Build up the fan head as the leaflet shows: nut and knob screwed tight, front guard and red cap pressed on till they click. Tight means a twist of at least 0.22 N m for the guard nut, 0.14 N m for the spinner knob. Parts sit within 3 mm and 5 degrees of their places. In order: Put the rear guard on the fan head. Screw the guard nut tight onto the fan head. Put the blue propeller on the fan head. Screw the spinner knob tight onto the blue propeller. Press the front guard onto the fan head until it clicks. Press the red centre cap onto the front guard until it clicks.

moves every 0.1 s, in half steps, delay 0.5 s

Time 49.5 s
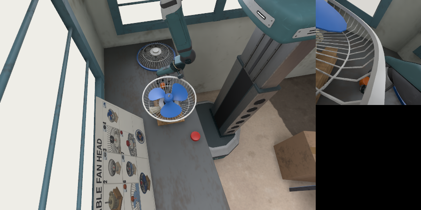C560 R497688394494598483405500531012t516527624i515564625m506543572e505551400

R510402490500498498500
R515406476500492496500m500500497
R519418460500488494500
R520442436500480500500
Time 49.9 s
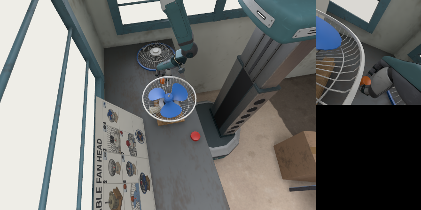C560 R497673395493598483406499533012t516527624i515564625m507543568e503536401

R518466414500472508500m500501498
R512478402500468510500
R506480400498468506500
R504482402498470500500
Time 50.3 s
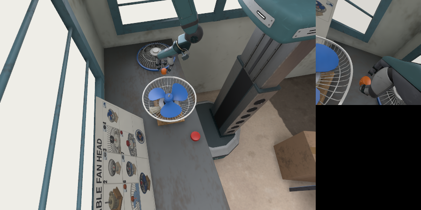C560 R500652392495598483404500529012t516527624i515565625m507543565e504515397

R502484406500472496500
R502490420500476494500
R504500438502482494500
R503516460500488496500
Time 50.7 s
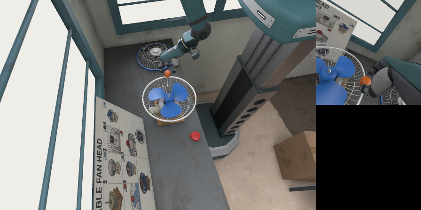C560 R503645374494598482400496508012t516527624i515565625m507544563e506511378

R502526482
R500518494
R500506498
hold
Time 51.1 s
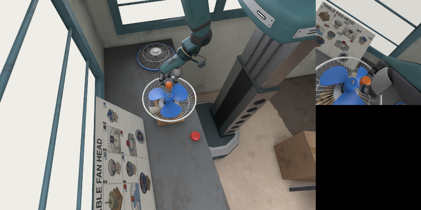C560 R504642356501598482401499489012t516527624i515564625m507544563e512506364

hold
R500504498502498500500
R500510498502496502500
R498512498502496502500
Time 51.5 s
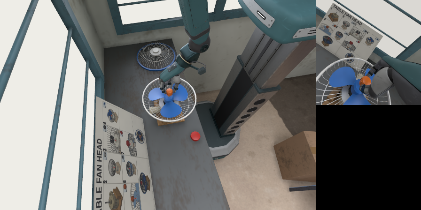C560 R504646352503598482401500485012t516527624i515564625m507544563e511509362

R500514500
R500514500
R498512500
hold
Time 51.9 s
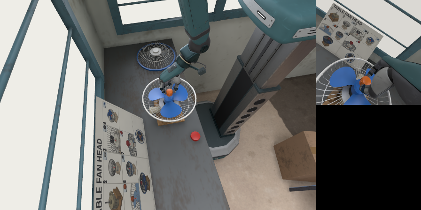C560 R504647352503598482401500484012t516527624i515564625m507544563e511510362

hold
R500500500
Rt501522493i504479493m500501500
Rt500517495i503484495
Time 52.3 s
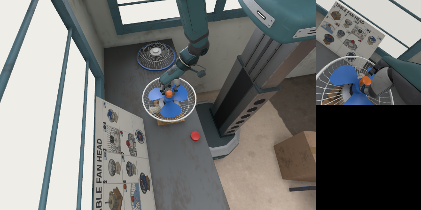C560 R504650352502599483401499483012t516527624i515565625m507544563e511513361

Rt500506499i501494499m500500501
R498500498502496500500t500499500i499501500m500499500
R492502496510486502500t500497500i499503500
R488506492516476504500t501496500i500505500
R486506490520470506500t500486500i500515500m500499505
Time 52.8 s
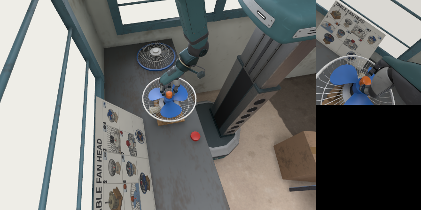C560 R504650352502599483401499483013t515527624i516565625m507545562e511513361

R484506488520470506500t500486499i500514500m500499506
R485502470512476504500t499488499i500510500m500500506
R485498452504484500500t499493499m500500506
R471498461m500500506
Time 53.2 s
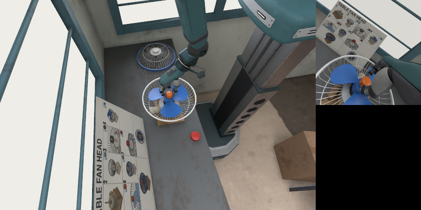C560 R503650352502599488403499476018t516523624i515567625m507544563e511513361

R454500485500502500500t500502500i500501500
R456500519500510500500t498504500
R469500543500514500500t494506500
R501500550500510500500t489504501
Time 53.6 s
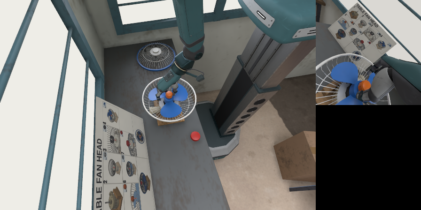C560 R500651347500600500410500457042t515505624i515581625m507543569e513511357

R537502541500504500500t488498501
R556502511500496500500t491492500
R556504481500490500500t495489500
R533504457500486500500t502490500
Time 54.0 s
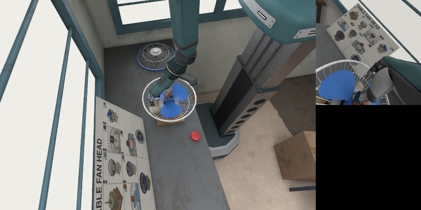C560 R490651347500600500408500462035t526513623i515582625m507543574e512510361

R501504448500488500500t506496501
R471500463t508501501
R452498487498502502500t507506501
R454498519500510502500t503510501
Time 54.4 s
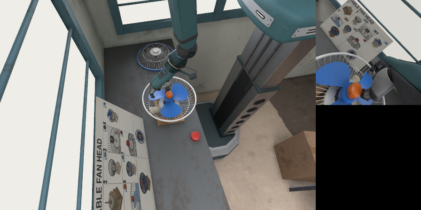C560 R497651352500600500408500462033t506514623i515582625m507543574e512511360

R469500543500514500500t497512501
R497502550500512500500t491510500
R529502543t488502500
R550504515502496500500t490495500
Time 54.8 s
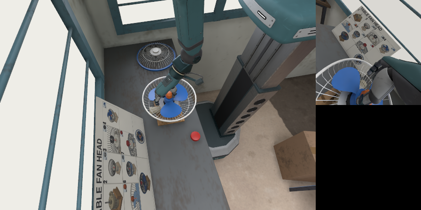C560 R497651343500600500410500456047t517501624i515582625m507543574e513511357

R554504483500490500500t492489500
R537504459500486500500t499485501
R511502450500486500500t505486501
R477500459500494500500t512496502
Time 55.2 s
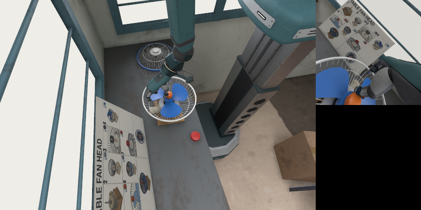C560 R492651351500600499407500464027t521521624i515582625m507543574e511510363

R450500483498504500500t513504502
R448500519498512500500t509509501
R463500545500514500500t501512500
R497500552500510502500t493513500
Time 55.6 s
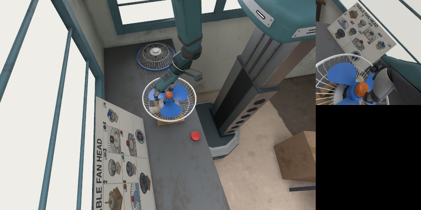C560 R500651346500600500410500455044t503503623i515582625m507543574e513511357

R529500545500506502500t483507501
R552504515500496500500t488497501
R558506481502488500500t491490501
R541508457502484498500t497484501
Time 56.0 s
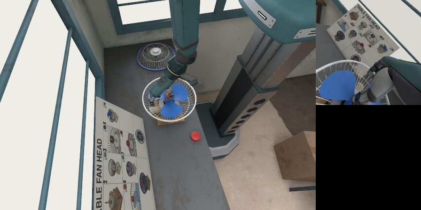C560 R492651346501600500408500461045t532503624i515582625m507543574e512510361

R515508448500486498500t508480502
R485506462t521482504
R464502481498504500500t531492506
R458502511498514500500t538501507
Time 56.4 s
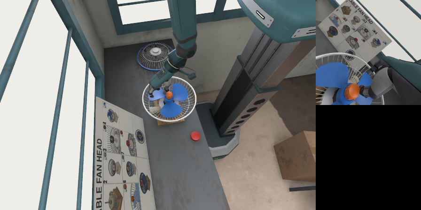C560 R496650352499600499407499462021t510527622i515582625m507543574e511511361

R467506539498518500500t540506506
R499508554498518500500t535507504
R531506551498514500500t523504501
R551506525498504500500t515497500
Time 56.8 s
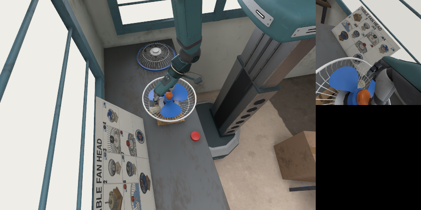C560 R497651344500600501411500454045t484503618i515582625m507543574e514510357

R558508497500494500500t511486501
R548508493t511476502
Rt512466504
Rt508458504
